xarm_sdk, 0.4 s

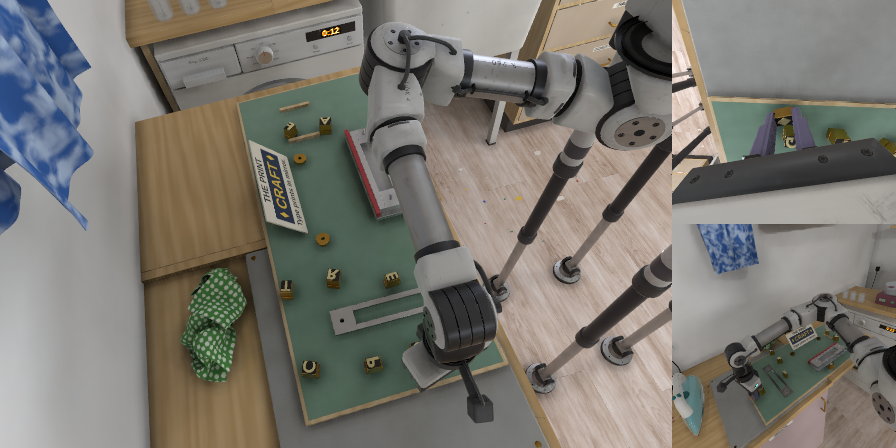R 620 238 916, 0 1 -100, 96 27 0, 22. Base. Camera 760 387 1624, -7 -53 -84, -96 26 -8
arm.set_servo_cartesian([619.9, 237.8, 916.3, 180.0, -0.3, 105.4])
arm.set_gripper_position(174)
base.move(0.0, 0.0, 0.0)

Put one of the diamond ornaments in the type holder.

arm.set_servo_cartesian([616.0, 220.5, 969.4, 180.1, -0.1, 104.9])
arm.set_gripper_position(142)
